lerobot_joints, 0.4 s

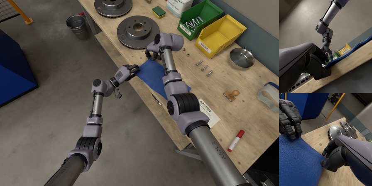R joints 55 -11 40 18 -67 -43, 710 -74 25, 0 0 -100, 67 74 0, 14, tips 15 34 123, 22 63 124, 5 63 124, -11 40 65, -27 38 58. L joints 20 -1 70 100 -53 -96, 617 17 12, 53 -71 -47, -29 37 -88, 24, tips 15 -27 124, 22 -66 125, 5 -66 125, -11 -40 66, -27 -38 60. Torso joints 492. Base. Camera 216 0 679, 36 0 -93, 0 -100 0
{"right_j1.pos": 55.0, "right_j2.pos": -11.3, "right_j3.pos": 40.1, "right_j4.pos": 17.8, "right_j5.pos": -67.2, "right_j6.pos": -43.1, "right_grip.pos": 15, "right_thumb_x.pos": 15.4, "right_thumb_y.pos": 33.8, "right_thumb_z.pos": 122.7, "right_index_x.pos": 21.9, "right_index_y.pos": 62.7, "right_index_z.pos": 124.4, "right_middle_x.pos": 5.0, "right_middle_y.pos": 63.3, "right_middle_z.pos": 124.2, "right_ring_x.pos": -11.3, "right_ring_y.pos": 40.1, "right_ring_z.pos": 64.7, "right_little_x.pos": -27.1, "right_little_y.pos": 37.6, "right_little_z.pos": 58.3, "left_j1.pos": 20.0, "left_j2.pos": -1.0, "left_j3.pos": 70.4, "left_j4.pos": 100.1, "left_j5.pos": -53.1, "left_j6.pos": -96.1, "left_grip.pos": 25, "left_thumb_x.pos": 14.9, "left_thumb_y.pos": -27.1, "left_thumb_z.pos": 124.0, "left_index_x.pos": 22.1, "left_index_y.pos": -65.8, "left_index_z.pos": 125.2, "left_middle_x.pos": 5.0, "left_middle_y.pos": -66.3, "left_middle_z.pos": 125.0, "left_ring_x.pos": -11.3, "left_ring_y.pos": -40.0, "left_ring_z.pos": 66.2, "left_little_x.pos": -27.1, "left_little_y.pos": -37.8, "left_little_z.pos": 59.7, "t1.pos": 491.9, "forward.pos": 0.0, "left.pos": 0.0, "turn_left.pos": 0.0}

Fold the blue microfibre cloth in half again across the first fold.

{"right_j1.pos": 54.9, "right_j2.pos": -11.3, "right_j3.pos": 40.0, "right_j4.pos": 17.8, "right_j5.pos": -67.1, "right_j6.pos": -43.2, "right_grip.pos": 12, "right_thumb_x.pos": 15.0, "right_thumb_y.pos": 34.5, "right_thumb_z.pos": 123.1, "right_index_x.pos": 22.1, "right_index_y.pos": 60.2, "right_index_z.pos": 124.2, "right_middle_x.pos": 5.0, "right_middle_y.pos": 62.2, "right_middle_z.pos": 124.0, "right_ring_x.pos": -11.4, "right_ring_y.pos": 40.1, "right_ring_z.pos": 60.7, "right_little_x.pos": -27.1, "right_little_y.pos": 37.6, "right_little_z.pos": 54.8, "left_j1.pos": 19.8, "left_j2.pos": -1.0, "left_j3.pos": 71.3, "left_j4.pos": 99.4, "left_j5.pos": -52.9, "left_j6.pos": -95.2, "left_grip.pos": 13, "left_thumb_x.pos": 14.9, "left_thumb_y.pos": -31.7, "left_thumb_z.pos": 124.0, "left_index_x.pos": 21.9, "left_index_y.pos": -57.8, "left_index_z.pos": 125.3, "left_middle_x.pos": 5.0, "left_middle_y.pos": -58.2, "left_middle_z.pos": 125.1, "left_ring_x.pos": -11.3, "left_ring_y.pos": -40.5, "left_ring_z.pos": 65.9, "left_little_x.pos": -26.9, "left_little_y.pos": -38.1, "left_little_z.pos": 59.4, "t1.pos": 491.9, "forward.pos": 0.1, "left.pos": 0.2, "turn_left.pos": 0.0}
